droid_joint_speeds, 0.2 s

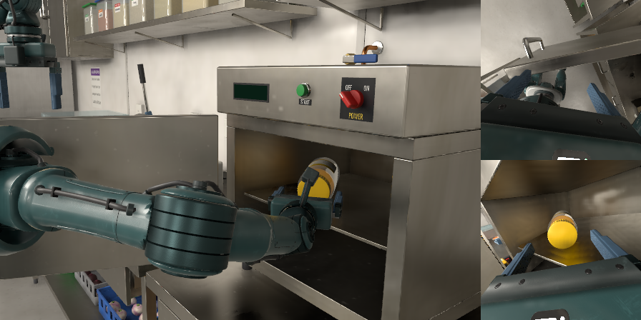R joints 86 114 -106 100 -110 -24 -163, 414 -636 1155, 99 -12 6, -12 -99 1, 110. L joints 125 1 -74 73 -58 113 -96, 349 -53 1340, 0 0 -100, 0 -100 0, 110. Torso joints 466. Camera -478 -643 1405, 97 17 -20, 17 -99 1

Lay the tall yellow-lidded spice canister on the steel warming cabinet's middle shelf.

[-0.39, 0.40, 0.24, 0.28, -0.35, -0.12, 0.42, 0.00, 0.00, 0.00, 0.00, 0.00, 0.00, 0.00, 0.00, 0.00, 0.001]
